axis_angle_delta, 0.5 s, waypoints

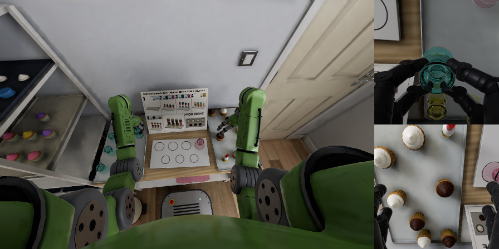R 432 -293 190, 0 0 -100, 0 100 0, 126, tips 18 -74 147, 18 74 147, -18 74 147, -18 -74 147. L 535 271 106, 1 0 -100, 1 100 0, 21, tips 19 19 146, 18 -18 146, -18 -13 146, -18 14 146. Base. Camera 104 -6 795, 54 -5 -84, -9 -100 0

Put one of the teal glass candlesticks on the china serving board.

right position: 0.0 0.0 0.0; rotation: 0.80 -0.60 -0.02 0.1
left position: -5.5 -8.9 0.4; rotation: -0.17 0.98 -0.09 0.4; gripper: 0.6; thumb: 0.0 -1.1 -0.4; index: 0.0 2.0 -0.8; middle: 0.0 1.6 -0.7; ring: 0.0 -1.9 -0.8
base: 0.0 0.0 0.0
